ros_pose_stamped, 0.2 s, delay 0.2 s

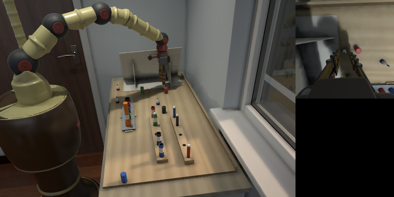R 729 335 83, -1 0 -100, 0 -100 0, 34. Base. Camera 526 -1025 732, 6 87 -49, 99 -10 -7
pose: {position: {x: 0.7287, y: 0.3352, z: 0.0832}, orientation: {x: 1.000, y: 0.001, z: -0.003, w: 0.001}}
gripper: {position: 0.0339}
base: {forward: 0.0000, left: 0.0000, turn_left: 0.000}

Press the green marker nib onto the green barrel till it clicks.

pose: {position: {x: 0.7294, y: 0.3362, z: 0.0544}, orientation: {x: 1.000, y: 0.001, z: 0.001, w: 0.002}}
gripper: {position: 0.0299}
base: {forward: 0.0002, left: -0.0001, turn_left: 0.000}
